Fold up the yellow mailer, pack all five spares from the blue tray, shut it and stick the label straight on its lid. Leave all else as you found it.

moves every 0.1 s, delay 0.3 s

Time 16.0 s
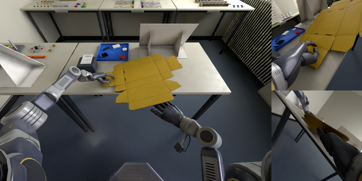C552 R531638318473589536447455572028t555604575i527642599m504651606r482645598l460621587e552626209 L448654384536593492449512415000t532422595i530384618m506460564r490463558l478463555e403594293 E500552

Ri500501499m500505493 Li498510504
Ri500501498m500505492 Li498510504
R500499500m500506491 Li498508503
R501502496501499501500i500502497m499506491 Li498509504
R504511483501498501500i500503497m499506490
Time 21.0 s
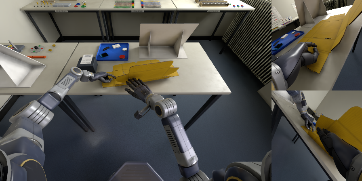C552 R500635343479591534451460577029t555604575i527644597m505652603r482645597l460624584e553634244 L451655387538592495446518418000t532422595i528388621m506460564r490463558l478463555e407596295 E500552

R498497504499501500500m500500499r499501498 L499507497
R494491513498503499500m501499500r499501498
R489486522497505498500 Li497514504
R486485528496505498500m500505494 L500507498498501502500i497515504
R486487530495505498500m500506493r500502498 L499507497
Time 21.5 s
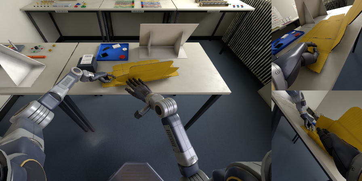C552 R499634344479592534451460578028t555604575i527644597m504650606r482644599l460624584e553634246 L451656387539592496446519418000t532422595i529388620m506460564r490463558l478463555e407596295 E500552

R487490530495505498500r501502498 Li497515504
R487492531495504497500m500505494r501500500 Li496515504
R488495532495503497500m500505493
R491497528496503498500m500505493 Li496516505
R495499514m500505493
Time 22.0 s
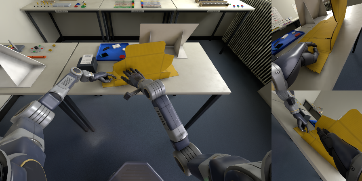C552 R493628359485595529458468585028t555604575i527644597m504649607r481646596l460624584e550629269 L451656387539592496446519418000t532422595i530389620m506460564r490463558l478463555e407597295 E500552

R499499503m500504493
Rm500504493
Rm500504492 Li496517505
Li496517505
R499502507498500499500m500502494 Li496518505
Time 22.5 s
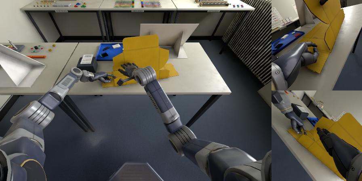C552 R489626370490597523460475588029t555604575i527644597m504651605r482645597l460624584e546623281 L451656387539592496446519418000t532422595i529389621m506460564r490463558l478463555e407597294 E500552

R496505520495500498500m500501495
R493509529493501497500m500501497 Li496518505
R492512531493501497500m500501499
R492514529493501497500 L499507496i496518505
R492516527492501496500m500500501
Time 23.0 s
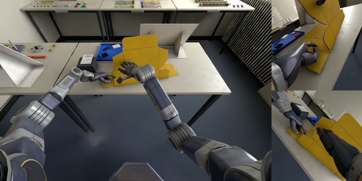C552 R488627374491598520460478589030t555604575i527644597m505655597r482645597l460624584e545620286 L451655387539592496446519418000t532422595i529389621m506460564r490463558l478463555e407597295 E500552

R494513520494501497500m500500502 Li496518505
R498506508498501499500m500500502
R501502501m500500502
Rm499499502 Li495518504
Rm499499502
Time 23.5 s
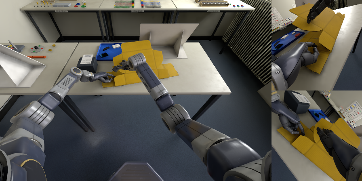C552 R485634388497600507461493592031t555604575i527644597m504655597r482645597l460624584e538607299 L451655387539592496446519418000t532422595i529390621m506460564r490463558l478463555e407597294 E500552

R503496491502500501500 Li496519504
R508486475506499503500m499499502
R513481463508499504500
R516482456509498504500m499498503
R519489453508498504500m499498503
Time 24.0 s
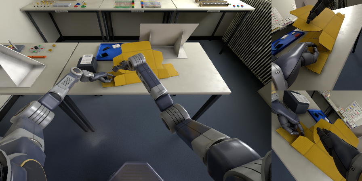C552 R485634387496600509461491592031t555604575i527644597m505655599r482645597l460624584e539609297 L451655387539592496446519418000t532422595i529390621m506460564r490463558l478463555e407597294 E500552

R521498452507497503500m499498503 Li496518505
R524508455506497502500m500498502
R529517460504498502500m500500501
R535525470 L499507496
R540531482 L499504496
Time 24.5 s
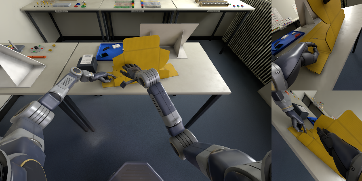C552 R493627365488596525459472587030t555604575i527644597m504653603r482645597l460624584e549626276 L451655387539592496446519418000t532422595i529390621m506460564r490463558l478463555e407597295 E500552

R541536496498500499500m501501499 L499499496
R539538509497502499500 L499492497e494490502
R533533515497503498500 L501489496498504502500i497514503
R525526514497502498500m500500499 L503489493499509502500
R517518511498502499500 L506492490499513501500i502494499
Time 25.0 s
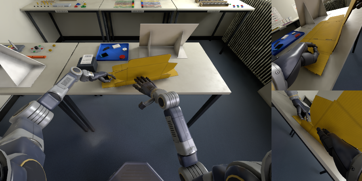C552 R512642353486595528458469585029t555604575i527644597m504653603r482645597l460624584e553634250 L451654387539592495446519418000t532422595i528396624m506460564r490463558l478463555e406596295 E500552

R513513508498502499500 L507495488499516500500i503486497
R511511506498502499500 L508497487500518500500i503486497
R510511506 L508498487500518500500i502491497
R507508504499502500500 L506498490500514500500i501493497
R504503501500501500500 L504498494
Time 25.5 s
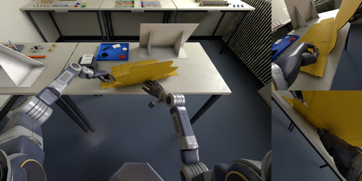C552 R525655359489597524461474588029t555604575i527644597m505653602r482645597l460624584e554633251 L452650383536593488434516427000t532422595i526405626m506460564r490463558l478463555e408592297 E500552

R501500499
L500499498
hold
hold
R499498499499499500500 L500501492
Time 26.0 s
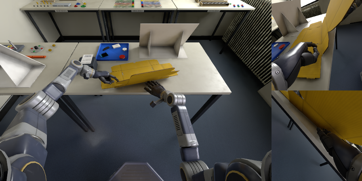C552 R528659361491597522463476590030t555604575i527644597m505653602r482645597l460624584e554633252 L455650378532593481419516444000t532422595i528390621m506460564r490463558l478463555e412590301 E500552

R498497499499498499500 L500502484
R498496498500498499500m500500501 L500502480e482506484
R501497497500497500500 L502502478
R507498496499496500500 L508501473500498500500
R513500495500495500500 L514500468500496500500
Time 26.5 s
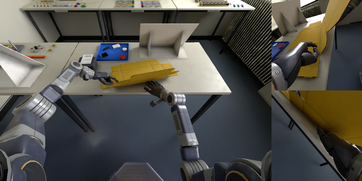C552 R528659361491597521462477589030t555604575i527644597m504653602r482645597l460624584e554633253 L455650376532593480419516444000t532422595i528390621m506460564r490463558l478463555e408592298 E500552

R515499494500495500500m500500499 L518499466500495500500
R516500494500494500500 L520499467500495500500e484508474
R516500496500494500500 L521499468500496500500e487505478
R516500496500494500500 L522499469500496500500e490505480
R516499497500494500500 L524499471500495500500
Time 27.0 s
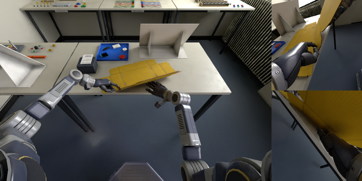C552 R531658359490597520455477586030t555604575i527644597m504653603r482645597l460624584e555633253 L459651362533593482421516440000t532422595i528390621m506460564r490463558l478463555e397598283 E500552

R517499498500495500500m500500501 L525499472500495500500
R517499498500495500500 L526500473499496500500
R516500498500494500500m499500500 L525500475499496500500
R510500499m500500499 L516499484e498499497
Rm500500499 Le499498500
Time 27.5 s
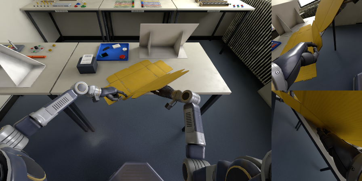C552 R540658358488597519445477580030t555604575i527644597m505653602r482645597l460624584e557633255 L472651344534593486428516432000t532422595i528390621m506460564r490463558l478463555e391601272 E500552

hold
hold
hold
hold
R508500501500497500500 L514500491501498500500
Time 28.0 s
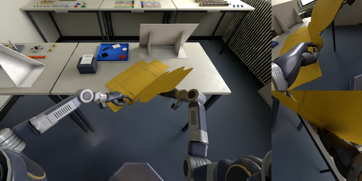C552 R545658358486597518441477577030t555604575i527644597m504653602r482645597l460624584e558632256 L479651338535593486431516430000t532422595i528390621m506460564r490463558l478463555e390601270 E500552

R516500502500493500500 L527500482501495500500
R520499503500492500500 L533500479500495500500
R520499504500492500500 L534499481500495500500
R519499505500493500500 L534499483500495500500
R517499506500493500500 L534499485500495500500
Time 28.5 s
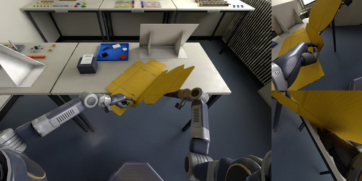C552 R549658358486597517435478573030t555604575i527644597m504653602r482645597l460624584e559632259 L486651333535593488434516427000t532422595i528390621m506460564r490463558l478463555e391601270 E500552

R514499509500492500500 L534499487500494500500
R511499512500491500500 L535500489500494500500
R509500515500490500500 L536500492501493500500e534525499
R507500517500489500500 L536500494501493500500
R504499518500489500500 L536499497500493500500
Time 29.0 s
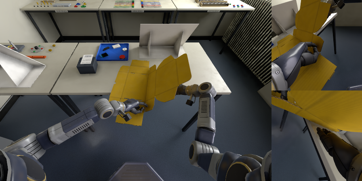C552 R558658363483597515425478563030t555604575i527644597m504653602r482645597l460624584e565628268 L505651325537593491442516420000t532422595i528390621m506460564r490463558l478463555e401613270 E500552

R503499517500489500500 L536499499500493500500
R502499518500489500500 L536500501501492500500
R501499516500490500500 L533500502501493500500
R500499509500494500500 L520500501500496500500
R499499502
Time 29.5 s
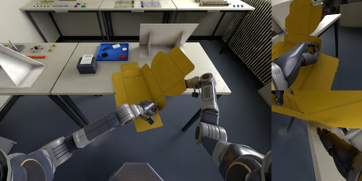C552 R561658372480597510414478545030t555604575i527644597m504653602r482645597l460624584e572618284 L525651324537593496453515413000t532422595i528390621m506460564r490463558l478463555e421624270 E500552

hold
L499499499501500499500
L499499499
hold
hold
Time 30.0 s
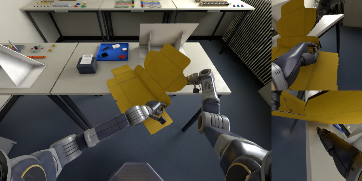C552 R561658376479597509411477539030t555604575i527644597m504653602r482645597l460624584e574610292 L533651325537593498458516411000t532422595i528390621m506460564r490463558l478463555e430625273 E500552

hold
R499498499
R498498498 L498500499
hold
hold
L500499498
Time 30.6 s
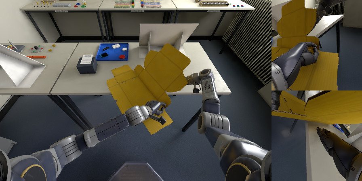C552 R561658376479597509411477539030t555604575i527644597m504653602r482645597l460624584e574610292 L532651325538593499458516411000t532422595i528390621m506460564r490463558l478463555e430626273 E500552

hold
R501499498 L499497499499498503500
R503498495 L498492499496494509500
R504498493 L498487499495491512500
R505499492 L498486499494490513500e520483534
R505499492 L498487499494491513500
R504498493 L498487499494491513500
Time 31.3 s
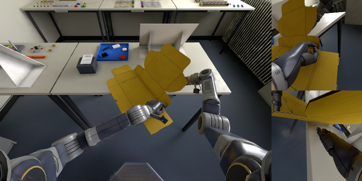C552 R561658375479597509411478539030t555604575i527644597m504653602r482645597l460624584e574611291 L532650325532595498461511409000t532422595i528390621m506460564r490463558l478463555e433624277 E500552

R504498492 L497486499495491514500
R505498492 L496487500495491513500
R510498487500503500500 L490489508496494510500
R516497478500507500500 L478491523498498507500
R520496471500511500500 L467493537499502503500
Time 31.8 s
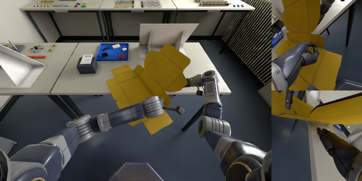C552 R564657372479597509411477539030t555604575i527644597m504653602r482645597l460624584e575613288 L530643324511599491476494403000t532422595i528390621m506460564r490463558l478463555e445615292 E500552

R523496467500513500500 L461495544500504501500e471494505
R525496466500514499500 L458495547502505500500e469493504
R526496466500514500500 L458496548502506499500e471493502
R527496465500514500500 L459495548502506499500e475492502
R527496465499514500500 L459496548502505500500e480490504
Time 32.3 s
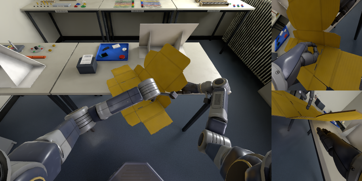C552 R574656359481597512418477552030t555604575i527644597m504653602r482645597l460624584e574623275 L517638339498599487481487403000t532422595i528390621m506460564r490463558l478463555e441610298 E500552

R526495466499514500500 L459496547502505500500e483488505
R526495467500514500500 L460497546502505499500
R524492468500515500500 L465501541501504499500
R522487470500515500500 L473508533501503500500
R520483473501516500500 L481515526
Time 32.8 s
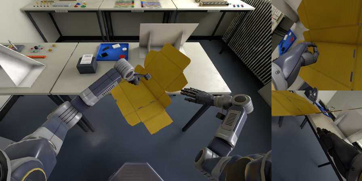C552 R589654341485597517435477573030t555604575i527644597m504653602r482645597l460624584e569630260 L494636366497599490471489405000t532422595i528390621m506460564r490463558l478463555e428604300 E500552

R518480476501517501500 L487520521
R516477478501517501500 L491522515
R514474480501516501500 L494523508
R510478485501512500500 L498518502
R504489493500506500500 L499508500
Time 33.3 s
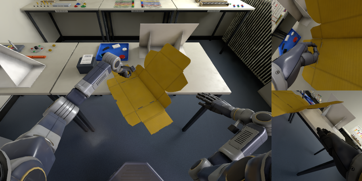C552 R602646325490597523460475588030t555604575i527644597m504653602r482645597l460624584e563633252 L481642385497600491466490406000t532422595i528390621m506460564r490463558l478463555e427601302 E500552

hold
L499501499
hold
hold
Li500500501
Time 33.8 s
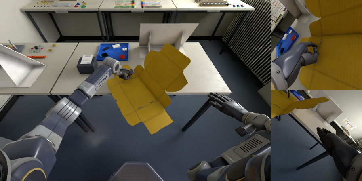C552 R606638320494597525477474594030t555604575i527644597m504653602r482645597l460624584e561633250 L479649387497600492466491406000t532422595i529390621m506460564r490463558l478463555e429602302 E500552

R500499500
hold
hold
Li500501500
hold
hold
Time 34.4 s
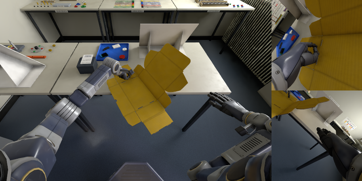C552 R606638320494597525477474594030t555604575i527644597m504653602r482645597l460624584e562633251 L479649387497600492466492406000t532422595i529390622m506460564r490463558l478463555e429602302 E500552

Rt501498503i500496505m500492509r500498502 Li500499499
Rt499492510i502489511m500449525r501477517l501490509 L500501498
Rt493485516i502477519m501401506r505422519l507452521 Li500500499
Rt483480516i502473519m501399457r508397481l515419499
Rt480483510m501439438r507420445l516426464
Rt485489506i500488506r504467444l517463450 Li500501501
Rt493495501i500494502m500500485l507495470 Li500502501
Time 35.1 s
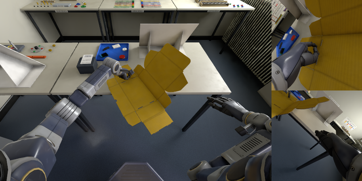C552 R606638320494597525477474594005t553596584i528633608m505601626r484617616l462610596e562633251 L479649387497600492466492406000t532422595i529390621m506460564r490463558l478463555e429602302 E500552

Rt498497501l500500491
Rm500500499r499501497l500500497 Li500501501
R499498501t500498500 Li500502501
R497494505 Li500501501
R494489511501499500500e507499501
